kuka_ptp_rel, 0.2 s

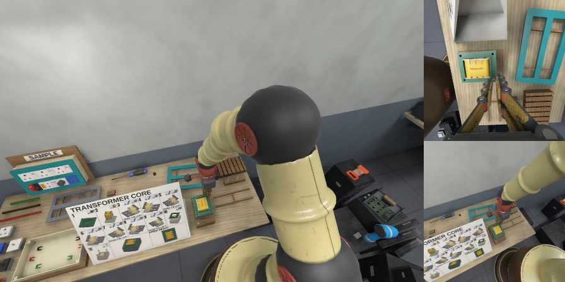R joints -15 5 28 120 1 27 103, 418 109 883, 0 0 -100, 100 3 0, 7. Torso joints 192. Base. Camera 52 175 1681, 64 -15 -75, -22 -97 0

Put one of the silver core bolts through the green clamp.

GRIP(17.6)
